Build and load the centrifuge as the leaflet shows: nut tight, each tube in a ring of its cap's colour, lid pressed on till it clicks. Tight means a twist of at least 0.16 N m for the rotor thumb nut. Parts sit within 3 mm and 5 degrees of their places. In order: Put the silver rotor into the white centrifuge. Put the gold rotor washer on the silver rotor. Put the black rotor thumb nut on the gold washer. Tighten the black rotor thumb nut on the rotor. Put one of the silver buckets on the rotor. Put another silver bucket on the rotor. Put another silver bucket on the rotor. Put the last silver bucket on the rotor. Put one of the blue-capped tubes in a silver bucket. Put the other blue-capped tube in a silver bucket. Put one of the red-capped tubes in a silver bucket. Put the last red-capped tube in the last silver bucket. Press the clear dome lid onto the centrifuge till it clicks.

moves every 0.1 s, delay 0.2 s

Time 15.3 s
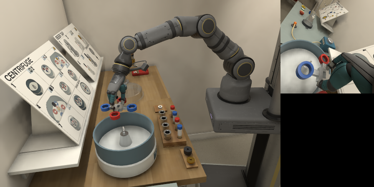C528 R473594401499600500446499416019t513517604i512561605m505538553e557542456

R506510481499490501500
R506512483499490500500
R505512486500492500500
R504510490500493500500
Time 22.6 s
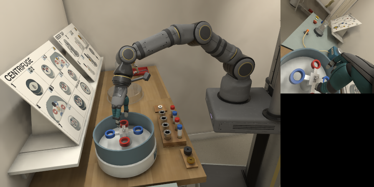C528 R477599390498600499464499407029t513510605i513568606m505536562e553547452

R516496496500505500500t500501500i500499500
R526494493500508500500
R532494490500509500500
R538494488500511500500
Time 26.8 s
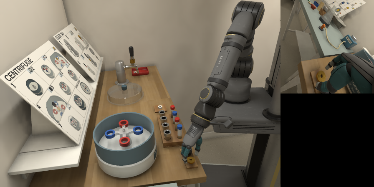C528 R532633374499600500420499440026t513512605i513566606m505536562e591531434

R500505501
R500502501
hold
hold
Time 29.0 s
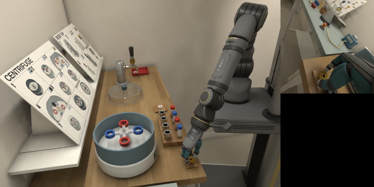C528 R532635374499600500420499440014t513519604i513555606m506537556e592532431

R499495501
R499491501
R499485501
R499483501
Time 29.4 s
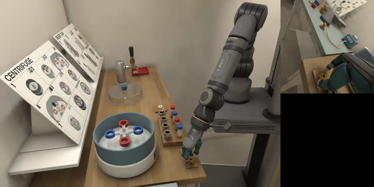C528 R532634374499600500420499440014t513519604i513555606m506537556e591531433

R499480501
R499478502
R498475502
R496473502
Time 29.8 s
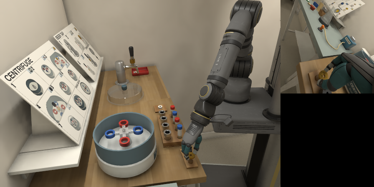C528 R532627374499600500420499440014t513519604i513555606m506537556e589529439

R493471503
R490469503
R488468504
R486469505
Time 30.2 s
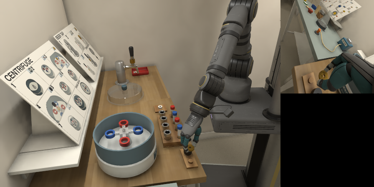C528 R531619375499600500420499440014t513519604i513555606m506537556e589526446

R484472506
R482474505
R479477506
R475479507
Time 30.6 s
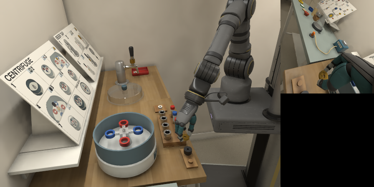C528 R526609376499600500420499440014t513519604i513555606m506537556e590525450

R471481509
R469482510
R466483511
R464485512
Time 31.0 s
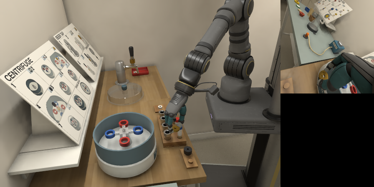C528 R517601378499600500420499440014t513519604i513555606m506537556e587526450

R464489511
R465492511t501505499m500500501
R467495510
R468498510
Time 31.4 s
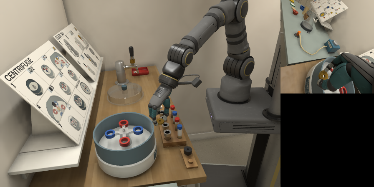C528 R505597382499600500420500440014t513519604i513555606m506537556e581528450

R469501509
R470503509
R472504508
R474505508
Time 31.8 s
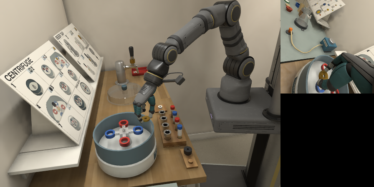C528 R494596385499600501420500440014t513519604i513555606m506537557e574531449

R475506507
R477506507
R479507506
R481507506
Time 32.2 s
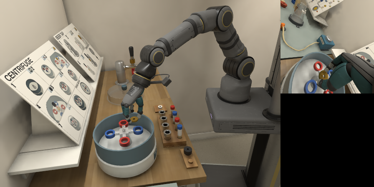C528 R483599388499600501420500440014t513519604i513555606m506537557e568535448

R484507505
R486506505
hold
R496501502
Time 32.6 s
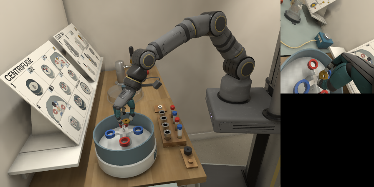C528 R478601389499600500420499440014t513519604i513555606m506537557e563539448

hold
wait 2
R499502501
R499505500
R498507500
